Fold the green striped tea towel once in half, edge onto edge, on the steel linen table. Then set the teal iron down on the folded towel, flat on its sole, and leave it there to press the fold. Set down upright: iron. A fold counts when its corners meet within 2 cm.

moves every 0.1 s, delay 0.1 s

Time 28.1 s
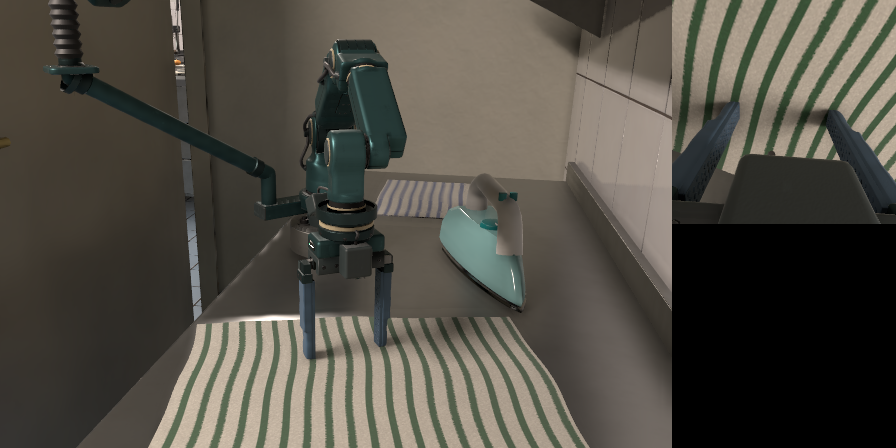C518 R502595415500600500407500464080

R495501511
R497501507
hold
hold
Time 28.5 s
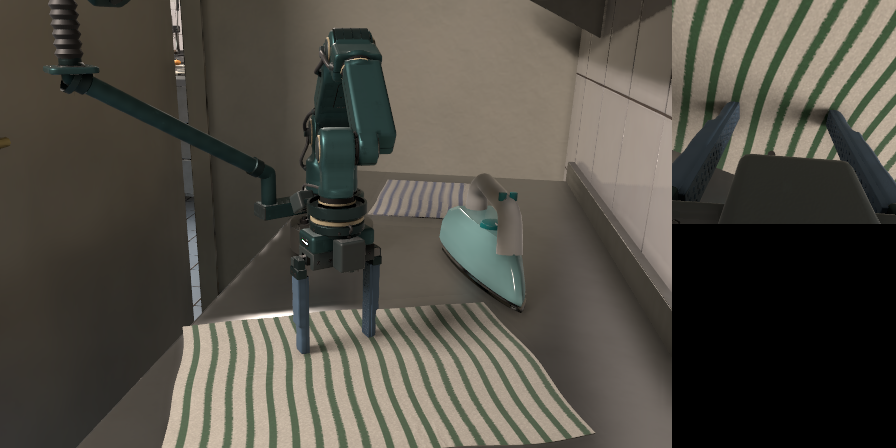C518 R500595419500600500411500454080

R500501501500500500500
hold
hold
hold
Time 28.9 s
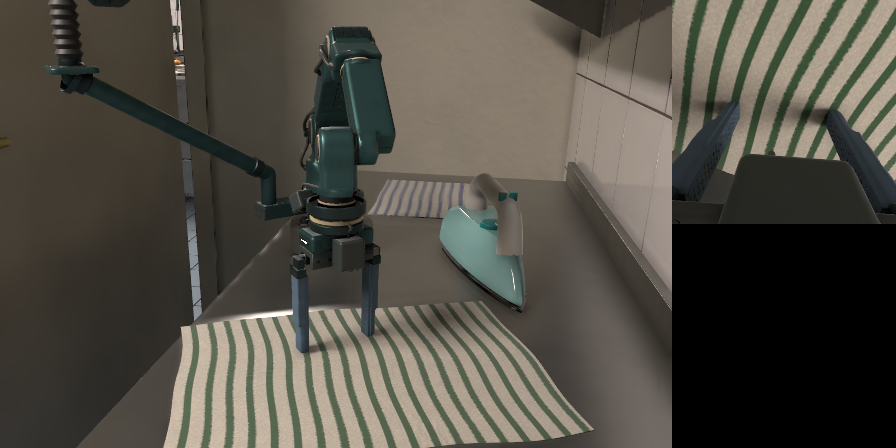C518 R500595419500600500411500454080

R500487500
R498472500500500500495
R487460497498500499497
R474457496496500498500
R459465494493500497496
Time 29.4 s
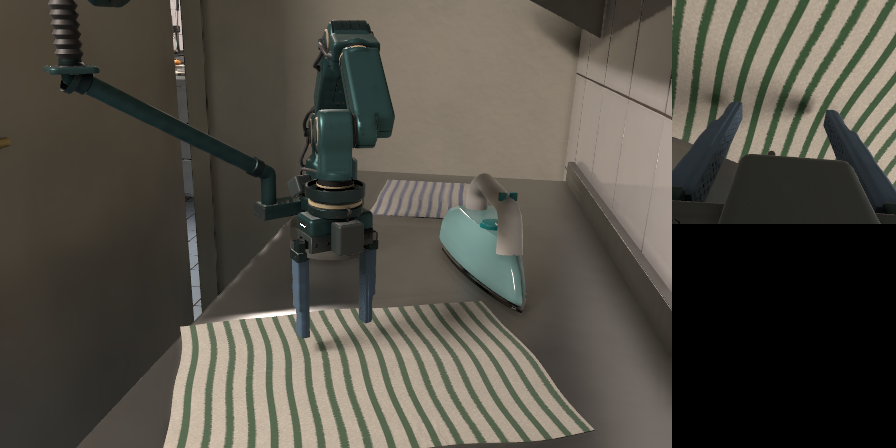C518 R498586418501600499411500454077

R448475493492500496492
R440484492490500495500
R437488492490500495488
R437488492490500495500
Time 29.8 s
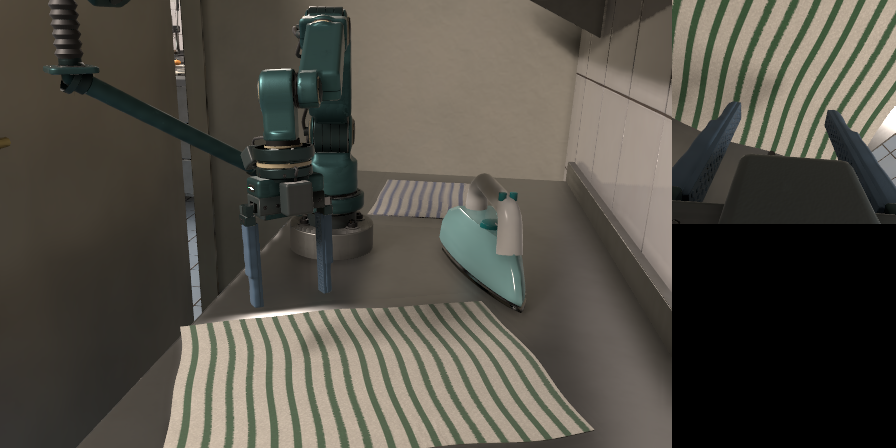C518 R482578416506599489411501454077

R439489492490500495487
R445490493491500496500
R454492494492500497500
R470495496
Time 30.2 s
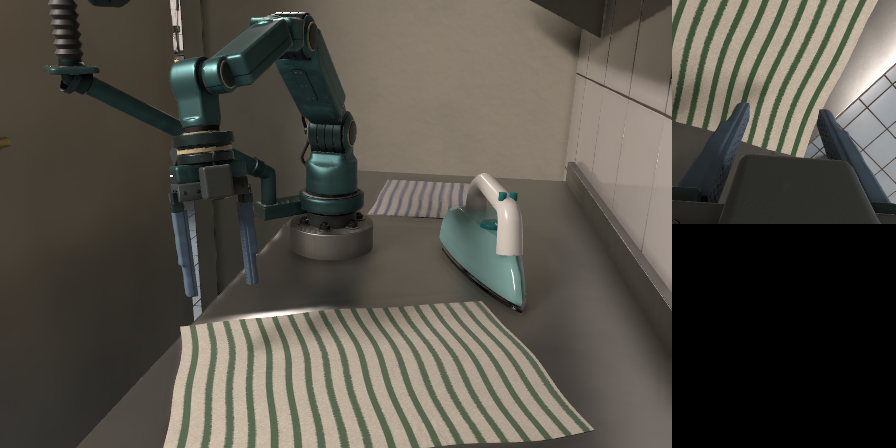C518 R464575414511597480411501454062

R484497498
R494499499
hold
hold
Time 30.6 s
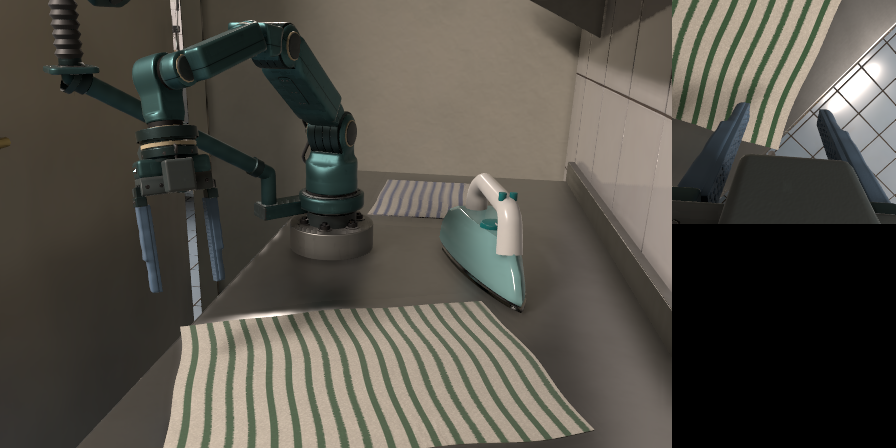C518 R457574413513596476411500454062

hold
R503510490
R506521481501500501500
R510533471502500501500
R511539468503500501500
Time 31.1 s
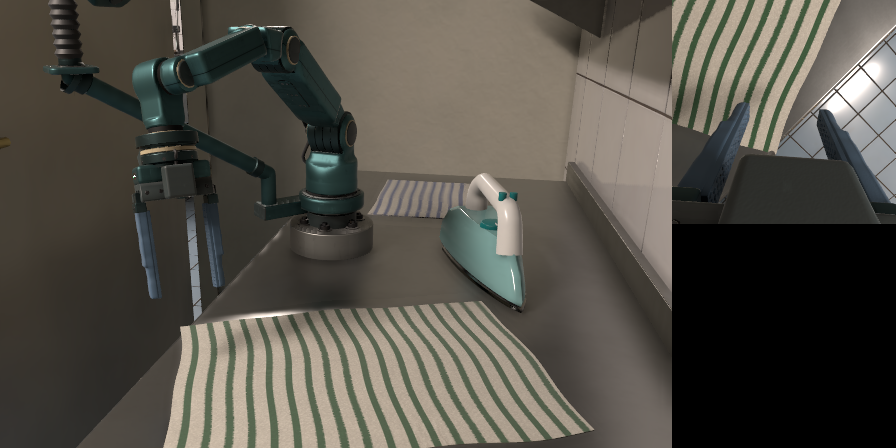C518 R457576411512596476411500454062

R510540472
R507539479501500501500
R504532488
R501524494
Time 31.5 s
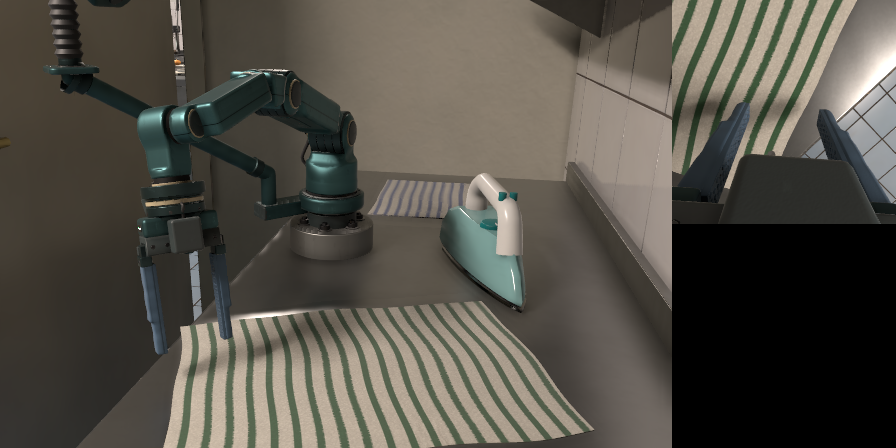C518 R461590401511597479411500454062

R500514497
R500507499
hold
R500502500500500500492
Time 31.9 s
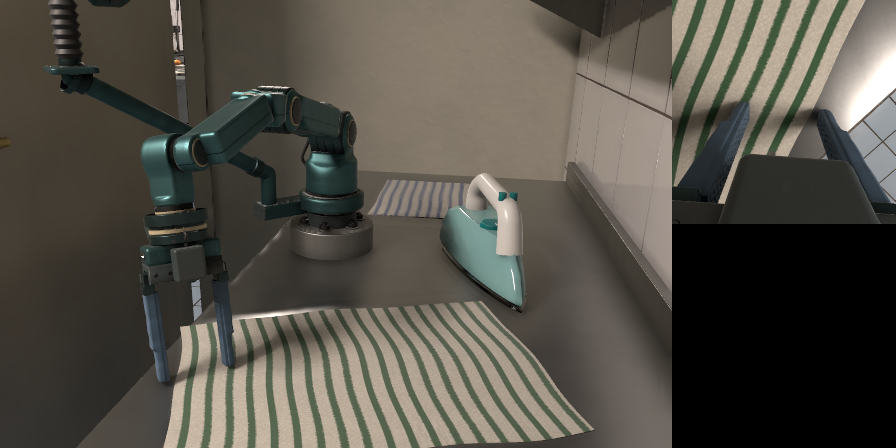C518 R461594400511597479411500454062

hold
hold
hold
R500502500500500500488
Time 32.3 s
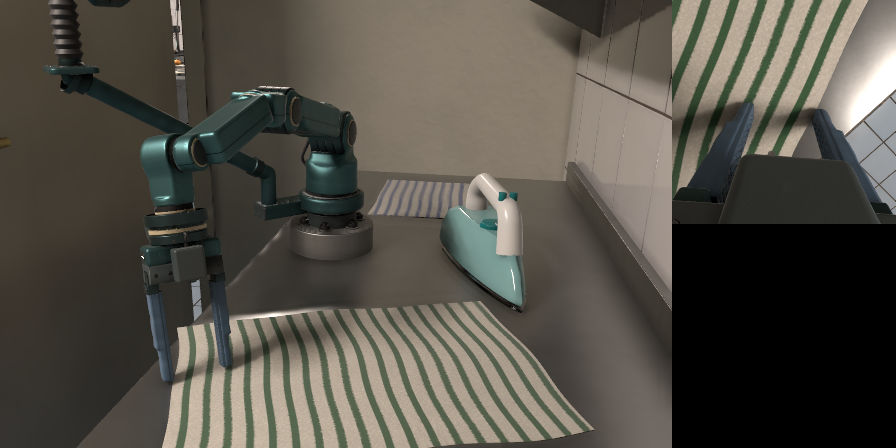C518 R461594400511597479411500454054

hold
hold
hold
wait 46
R500502500500500501490
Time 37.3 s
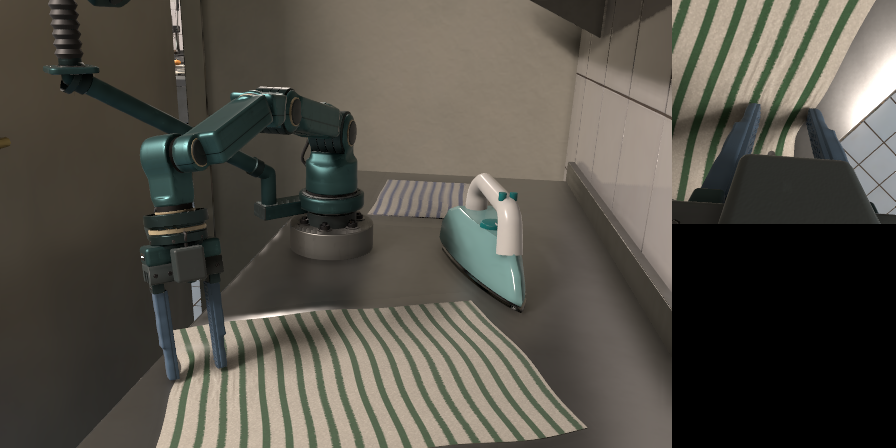C518 R461594400512597479411500454042

R500502500500500501490
R499502500500500501490
R499502500500500500490
R500502500500500500490
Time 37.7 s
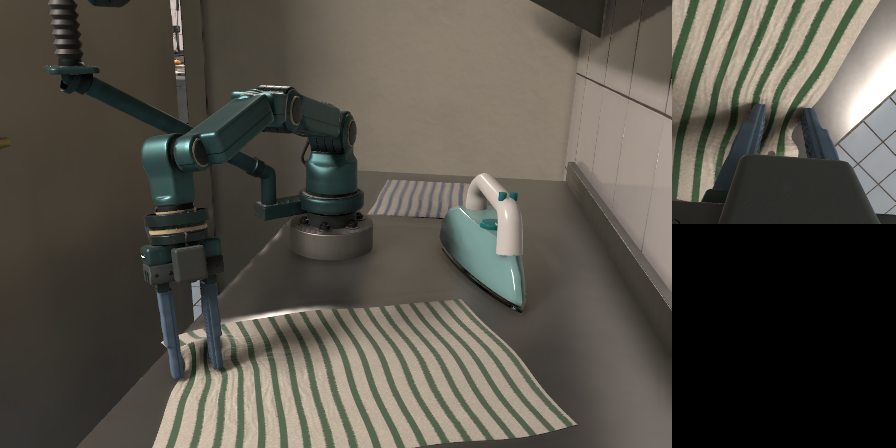C518 R461594400511597479411500454033

R500502500500500500505
hold
hold
R500502501501500500490
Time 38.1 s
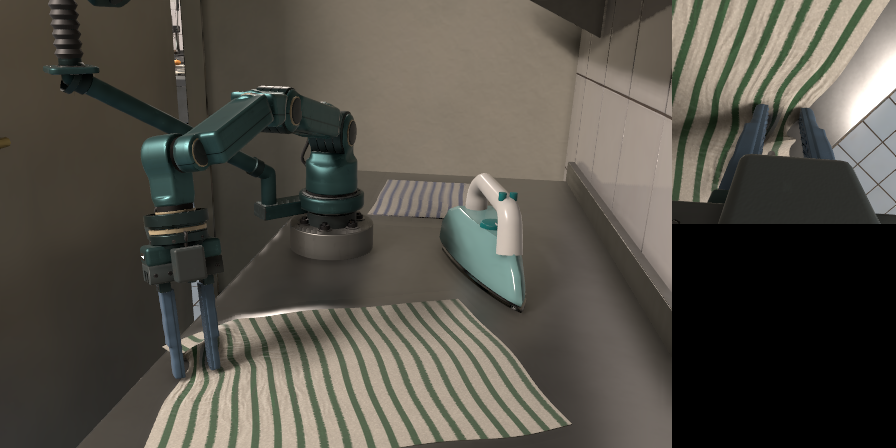C518 R461594400511597478411500454028

R500502501501500500490
R500502501501500500490
R500502500500500500492
hold
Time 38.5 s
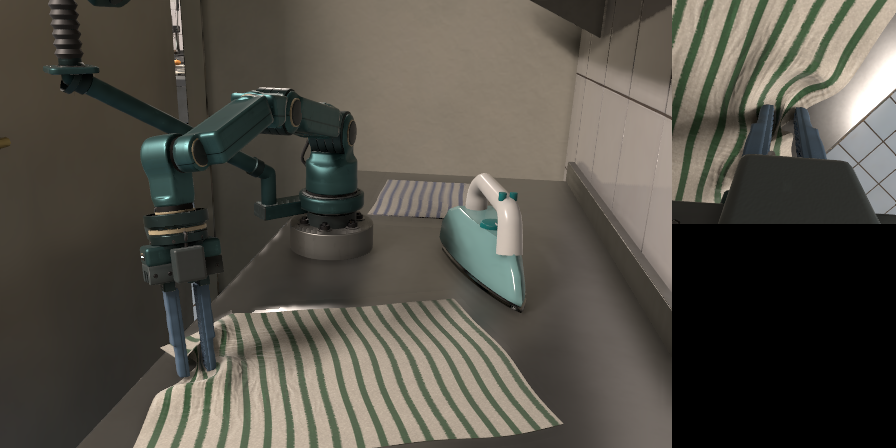C518 R461594400511597479411500454018

R500502500500500500503
hold
R500502501500500500493
R500502501500500500493
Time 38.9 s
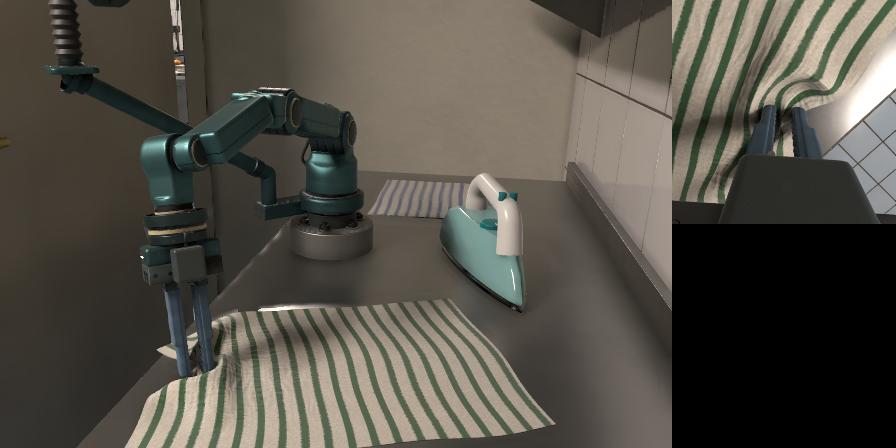C518 R461594400511597479411500454014

R500502501500500500493
hold
hold
hold
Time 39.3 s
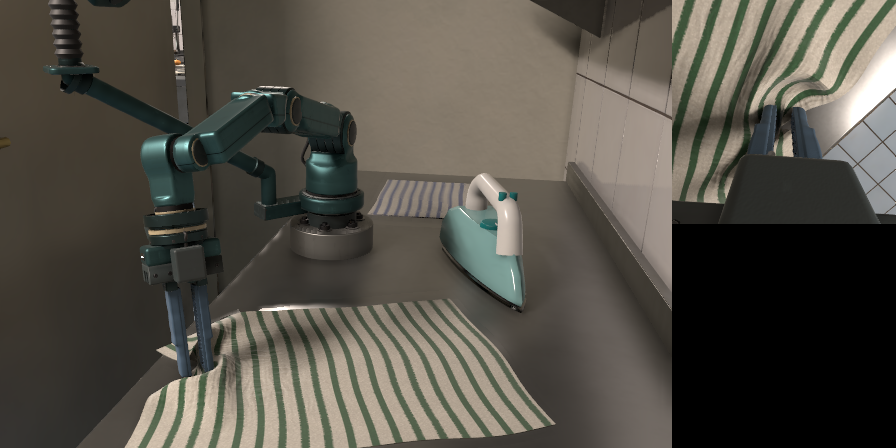C518 R461594400511597479411500454006

R500502500500500500495
hold
hold
hold
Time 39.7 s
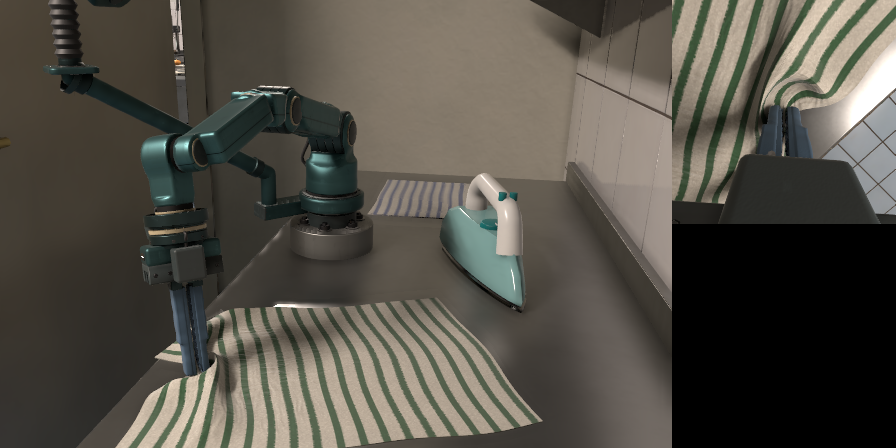C518 R461594400511597478411500454003

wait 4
R502501500499501503500
R503499501497502507500
R505496501495504512500
R506493502493505516500
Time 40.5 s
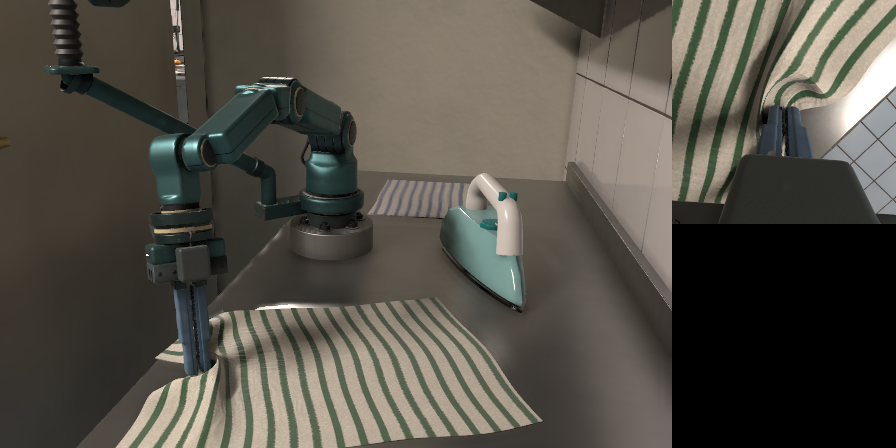C518 R461594400507597477411495455003

R507490502492505518500
R508489503492506519500
R511489503492507517500
R516490503493509516500
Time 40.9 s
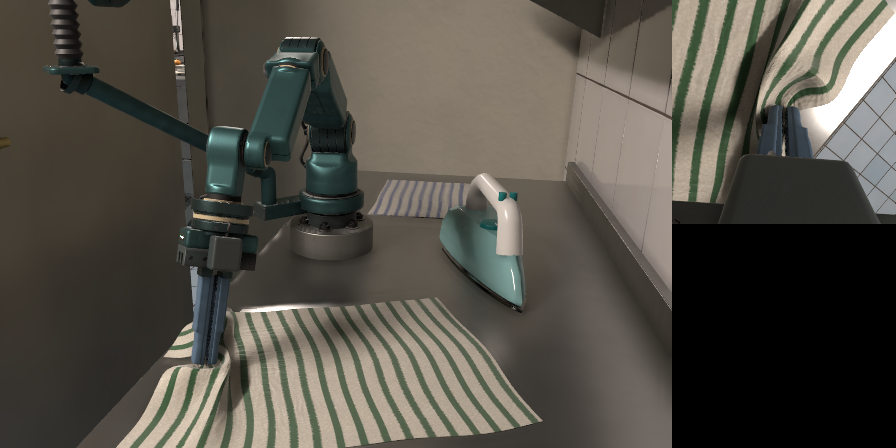C518 R463591401482593469411471464003

R521490504494511514500
R525491504495514513500
R526491505495515513500
R524491505496516512500
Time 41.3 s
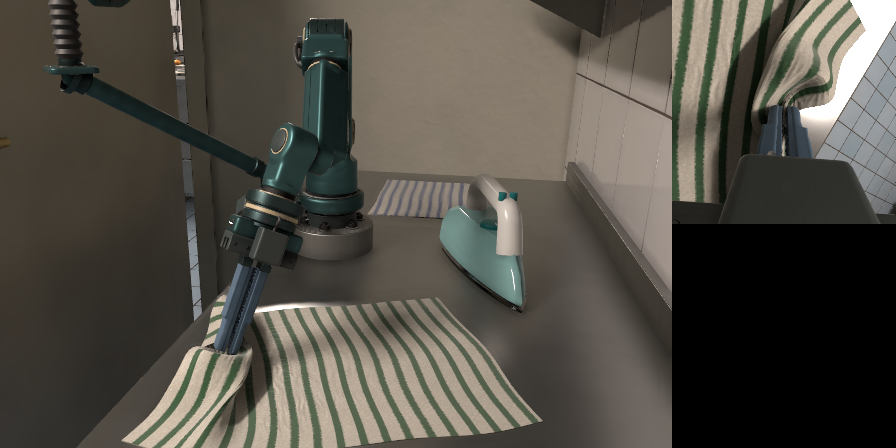C518 R471588403464587468413456477003

R518492503496513510500
R511495502
hold
R501499500
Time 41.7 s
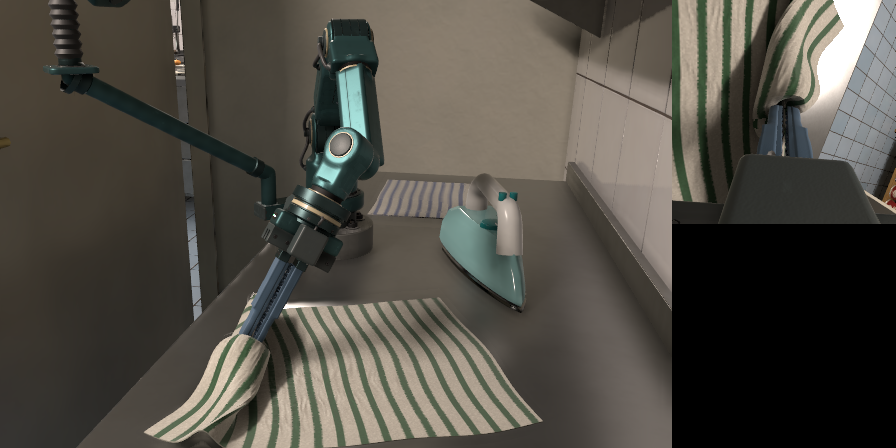C518 R475586404453583470416448489003

hold
hold
R506500501500502501500
R512500503500503502500
R519500505500504502500
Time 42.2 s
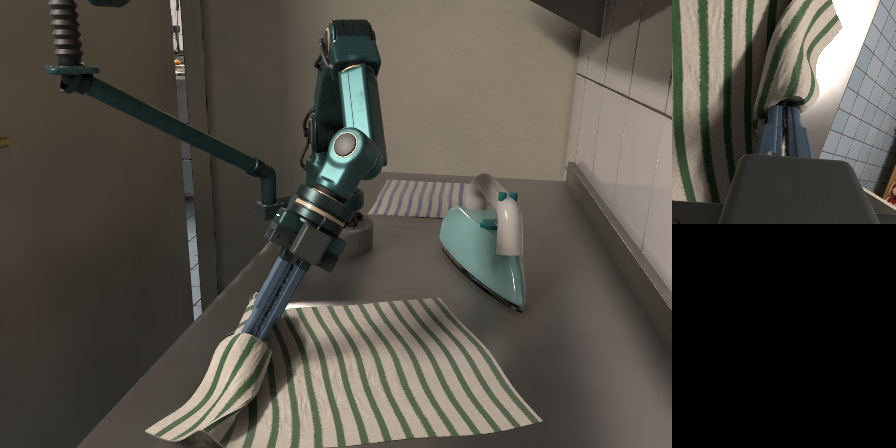C518 R476586404452582470416447490003

R523500506500505502500
R527500506500506503500
R527500506500507503500
R520500505
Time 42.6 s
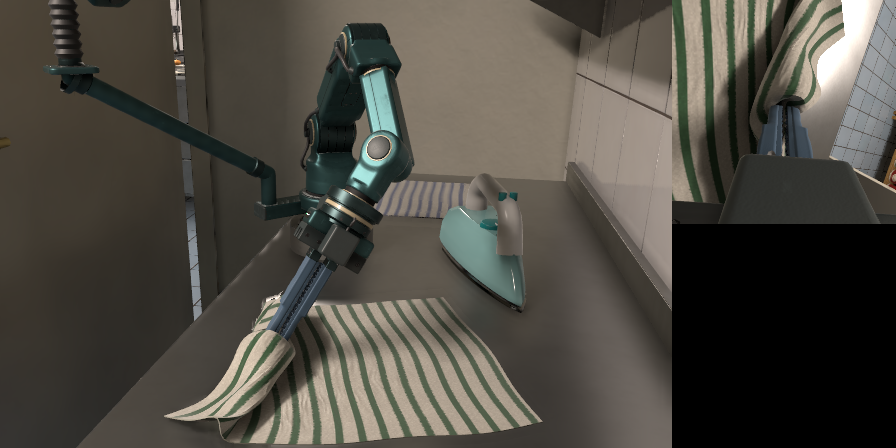C518 R485586406447581473417444495003

hold
hold
hold
hold
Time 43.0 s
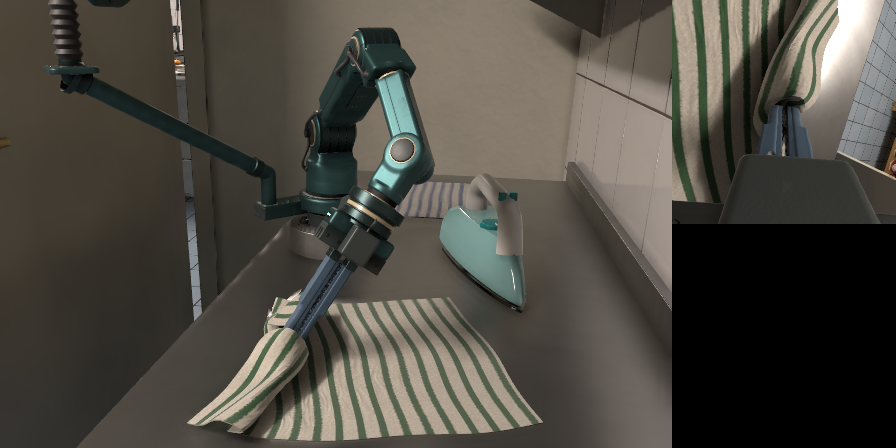C518 R488586406446580475417444497003

hold
hold
hold
hold
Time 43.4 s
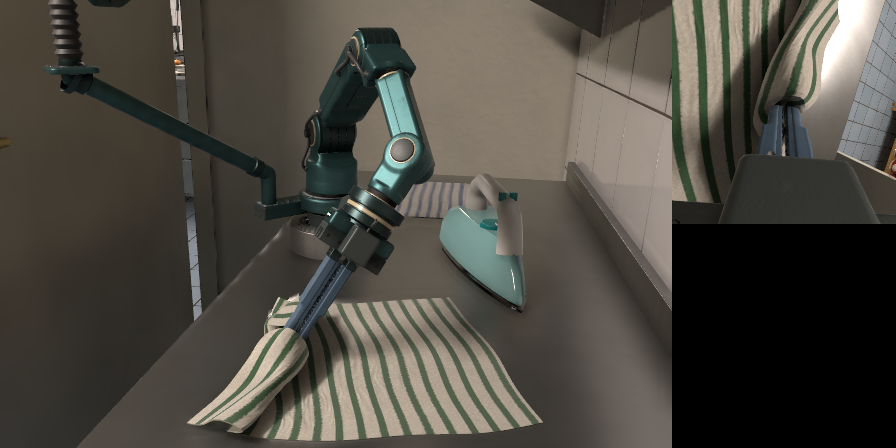C518 R488586406446580475417444497003

hold
R508501501
R516501503500499500500
R526501505500498500500
R533502508500497500500
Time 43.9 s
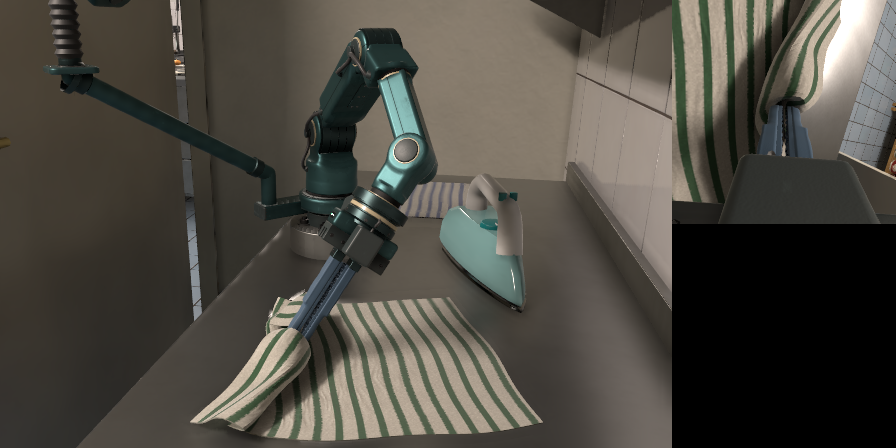C518 R490586407446580474417444497003

R540502509500496500500
R544503510500495500500
R544503510500494500500
R540504509500494500500
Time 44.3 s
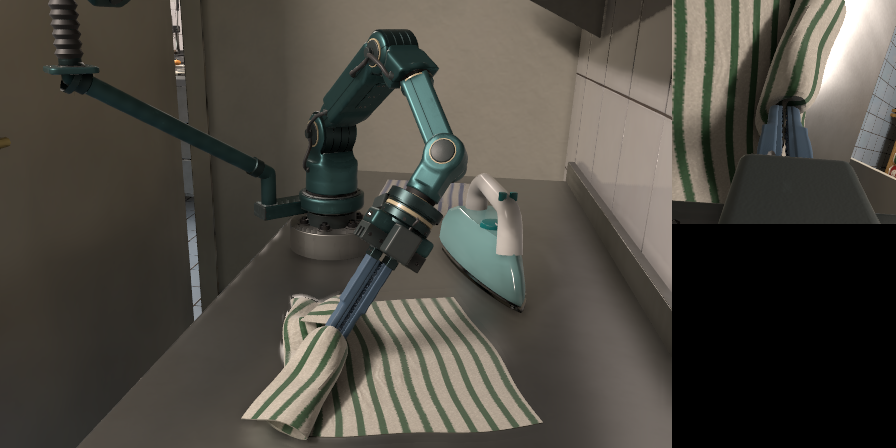C518 R501586409447580472418443493003

R528503507
hold
hold
R501500500
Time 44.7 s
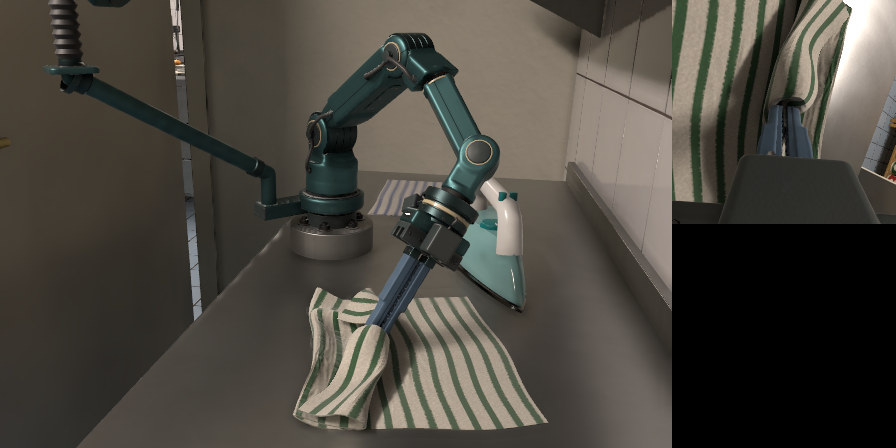C518 R512587411448580469418443489003

hold
hold
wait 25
R511494503500501500500
R522489505500502500500
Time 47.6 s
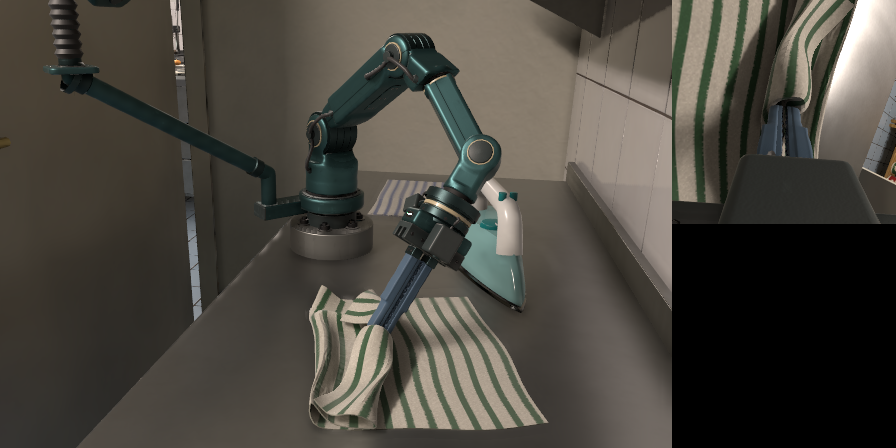C518 R512587411449580469418443489003

R532488507
R536491509500502500500
R537497509
R535500509
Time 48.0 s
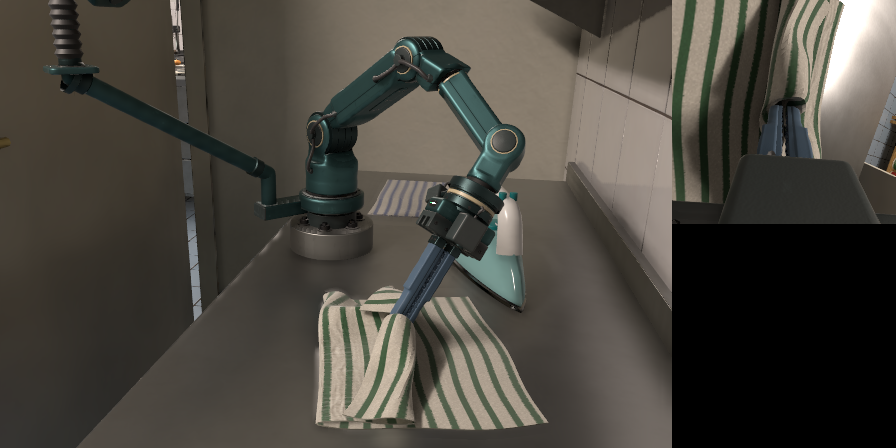C518 R520584413448580470418443491003

R525502506
hold
hold
hold
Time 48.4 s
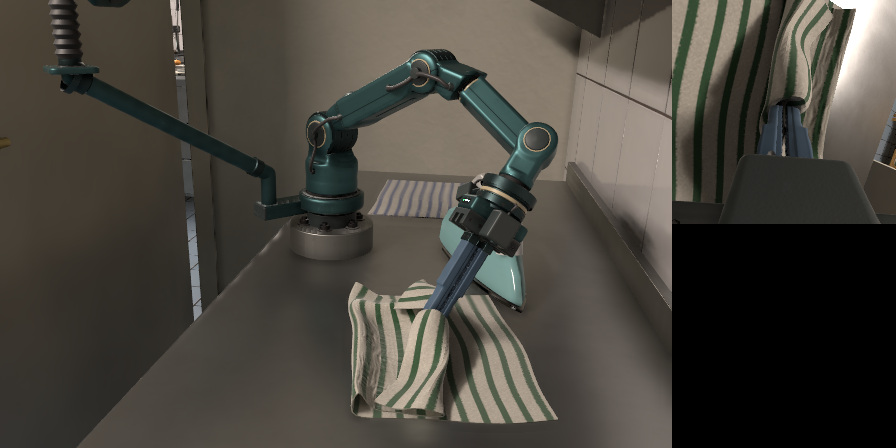C518 R530584415448580470418443491003

hold
hold
hold
hold
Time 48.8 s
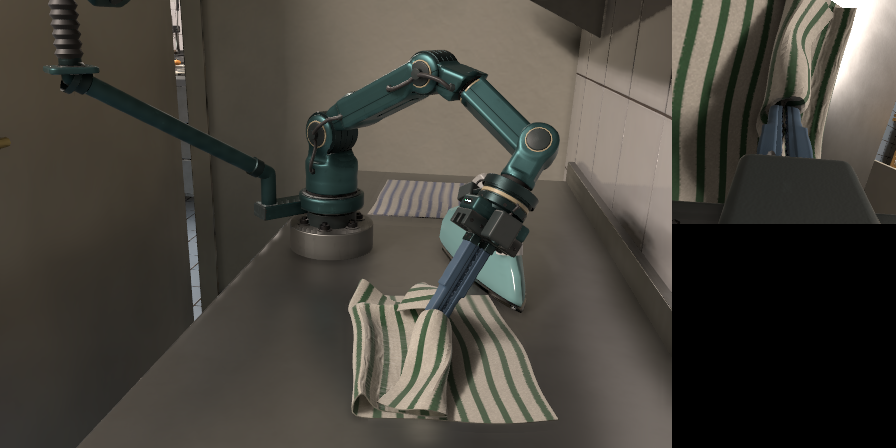C518 R530584415448580471418443491003

hold
R504506502
R509511505
R511515507
R510514506
R507509504
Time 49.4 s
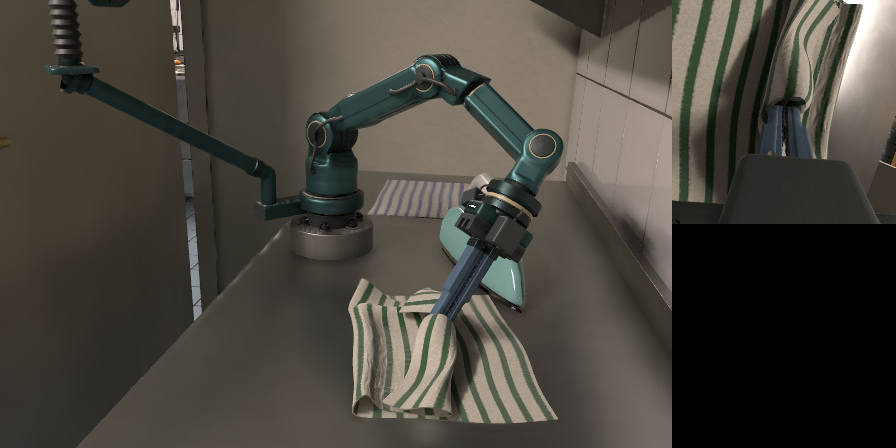C518 R532588417448580470418443491003

R504505502
hold
hold
hold
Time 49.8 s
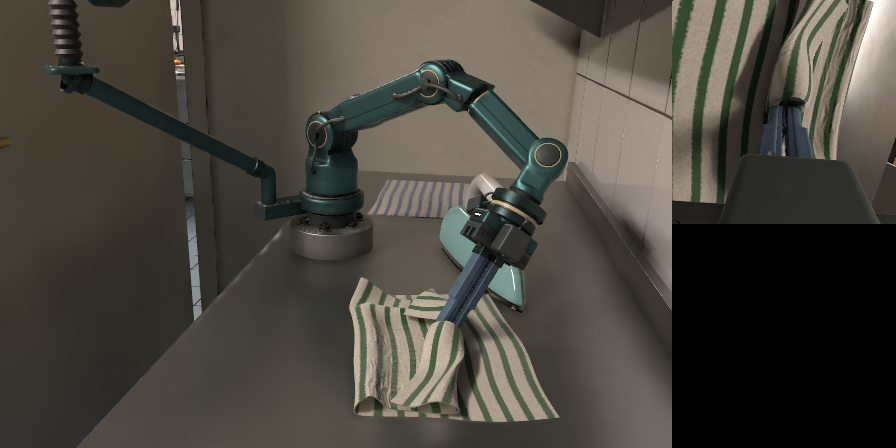C518 R534589417448580470418443491003

hold
R500497500500500500522
R500495500500500500540
R500492500500500500529
R500489500500500499512
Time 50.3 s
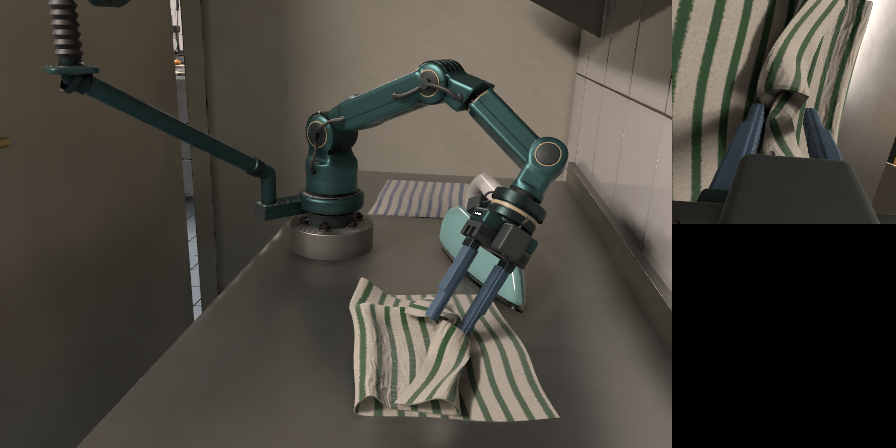C518 R534589417448580471418443491049

R499480503502501496500
R498470506504501492500
R495464512507502488500
R492462517509502484500
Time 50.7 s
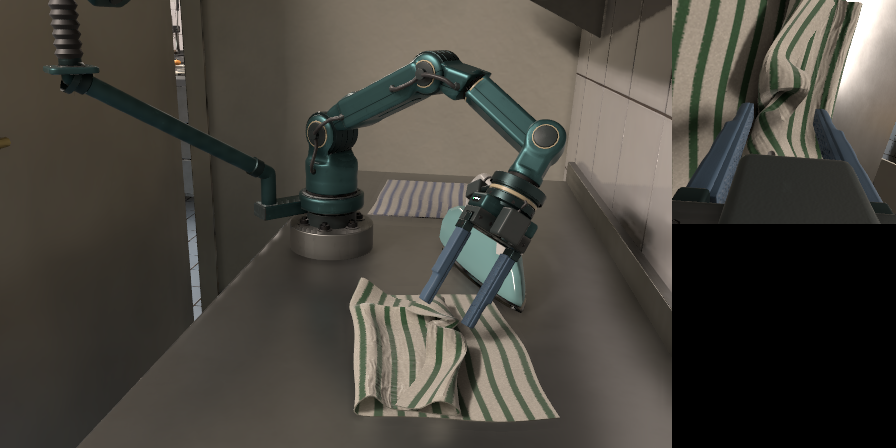C518 R533583418451582472416447491055

R489465522510502482500
R488468525510502481500
R487471527510502481500
R487471527511502482500
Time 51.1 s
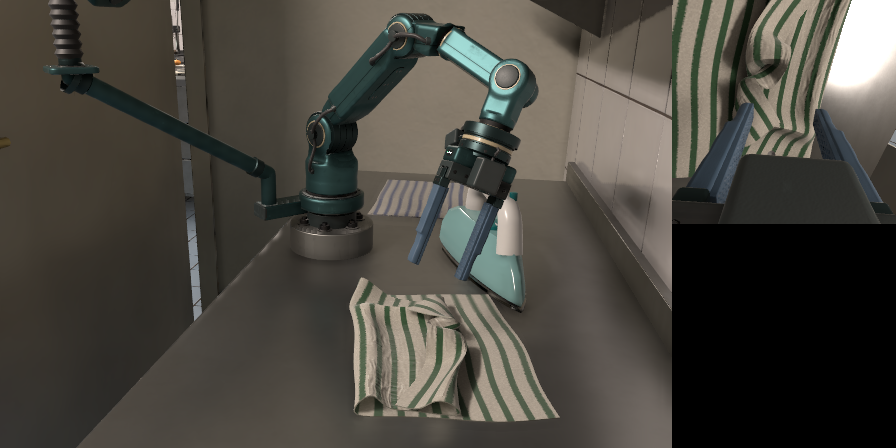C518 R530572424467593482407465488055

R487471527511501482500
R488472526510501482500
R489475523509501484500
R491479520508502486500
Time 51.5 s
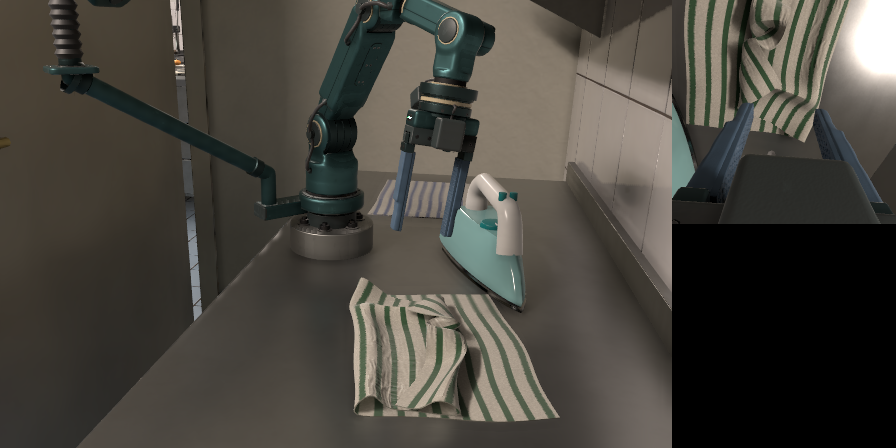C518 R526561434490599494401489487055

R494486513
hold
R499497502501500499500
hold
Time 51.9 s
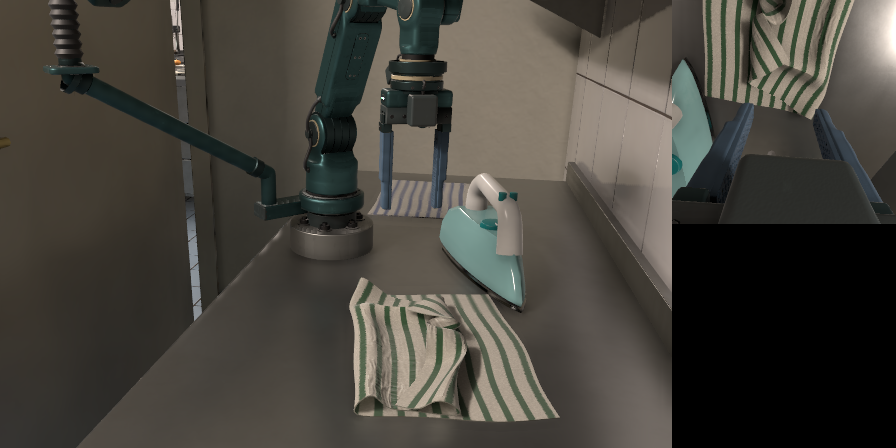C518 R524557438500600500401500488055

hold
hold
R498503498500505500503
R496505495500511500505
R494508492500517500500
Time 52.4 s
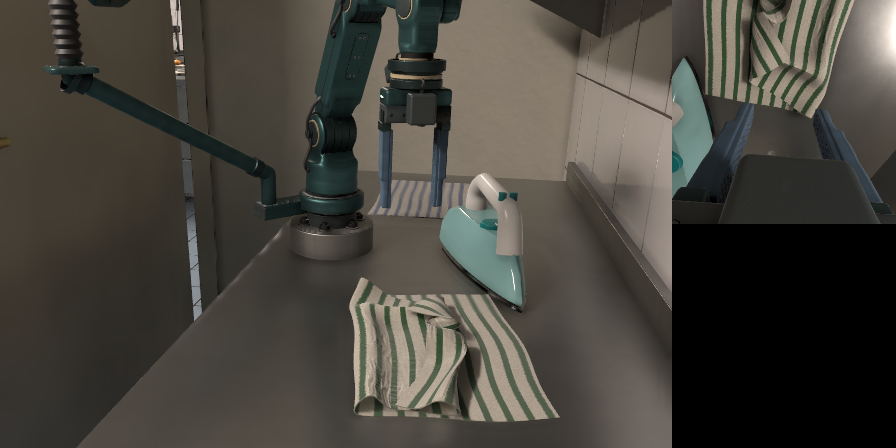C518 R524557438500600500400500490059

R493509490500521500500
R492510489500523500500
R492510488500524500503
R492510488500524500500
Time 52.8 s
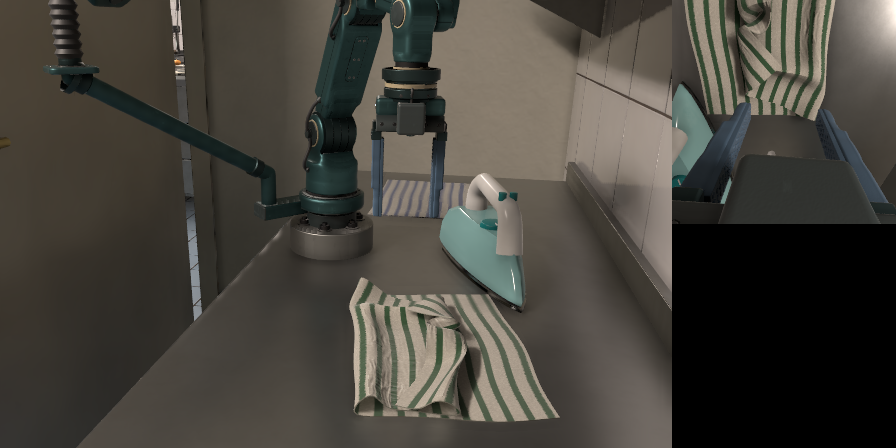C518 R522559435500600500400500510060

R492510488500524500500
R492510489500524500500
R492510489500524500504
R492510489500524500500
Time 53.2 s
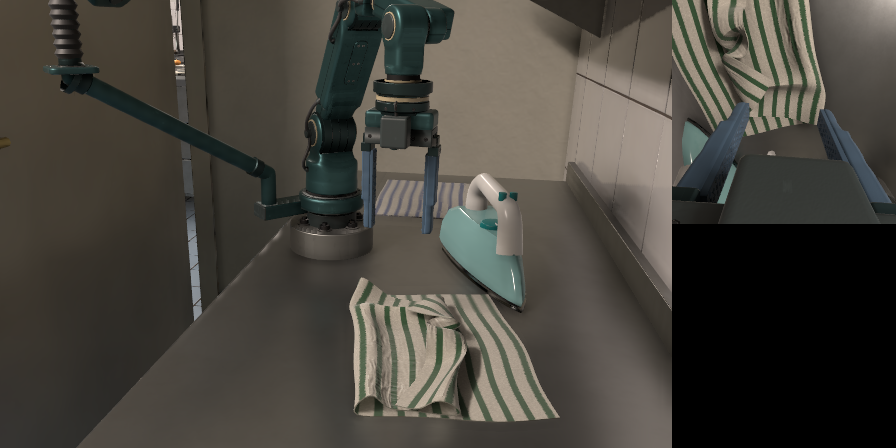C518 R519563431500600500407500536063

R492510489500524500500
R492510488499524500500
R492510488499524500504
R492510489500524500500
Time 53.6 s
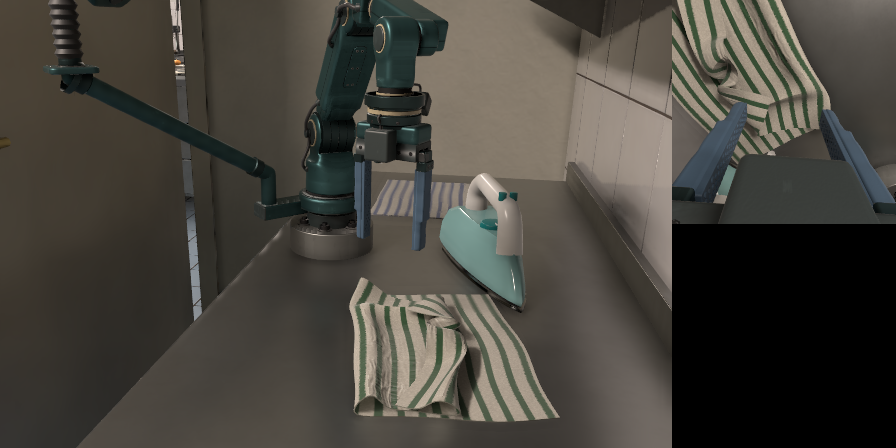C518 R517566428500600500420500560067

R492510489500524500500
R492510489500524500500
R492511488500523501504
R492510488500523501500
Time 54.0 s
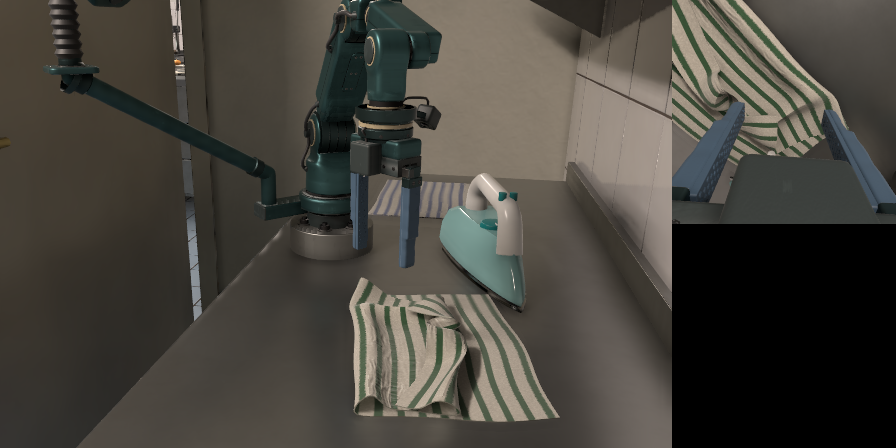C518 R514569424500600500439500579071

R492510488500523500500
R492510489499524500500
R492510489499524500504
R492510489500524500500
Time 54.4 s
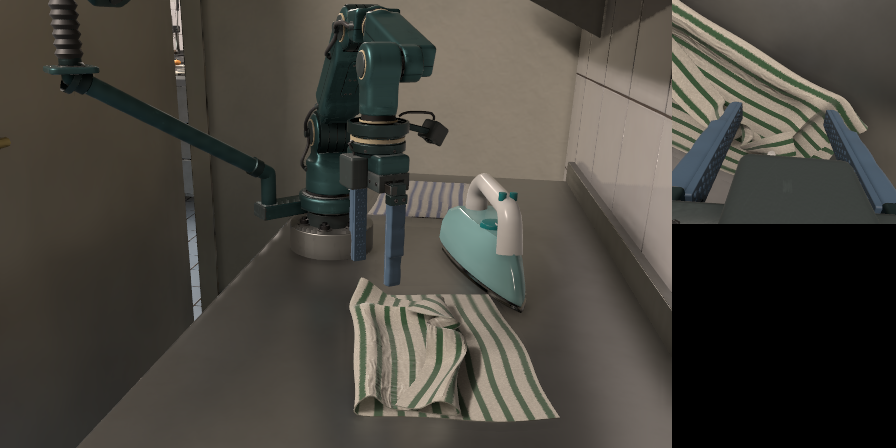C518 R511573420500600500465500594079

R492512489500523500500
R493519489500522500500
R496528490500520500500
R499533493500514500500
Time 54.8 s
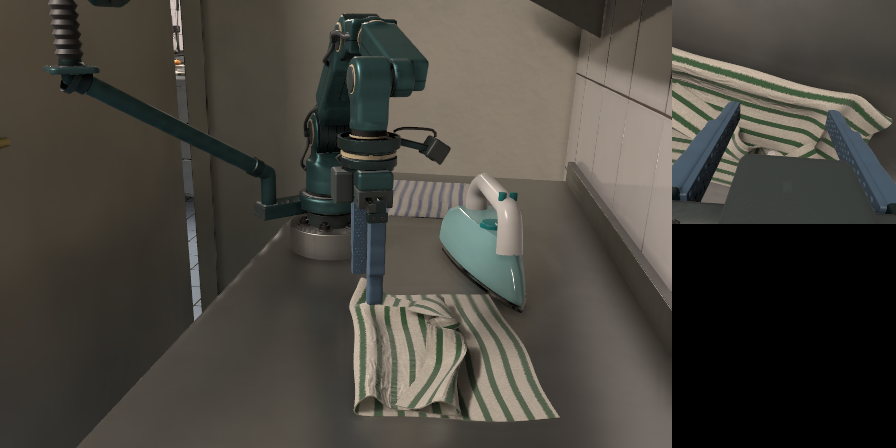C518 R508578417500600500490500600079

R502534497500508500500
R504528499
R505522500
R506517500
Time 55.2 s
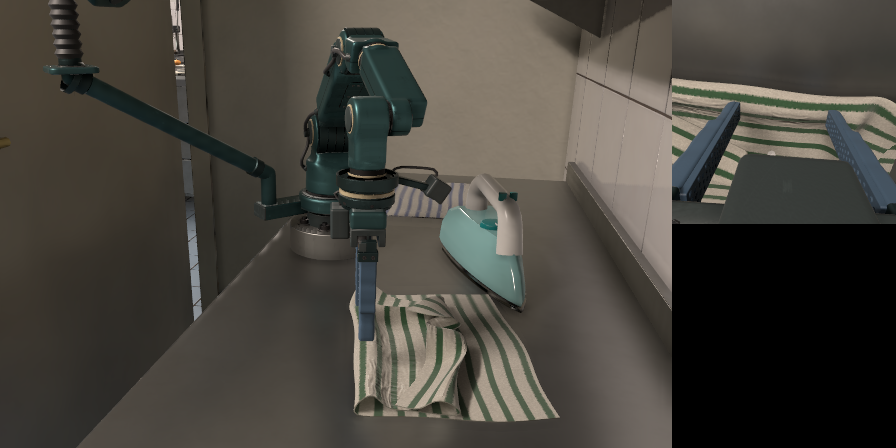C518 R509588415500600501500499600079

R506515501
R506514500
R504514501
R495510502500498500500
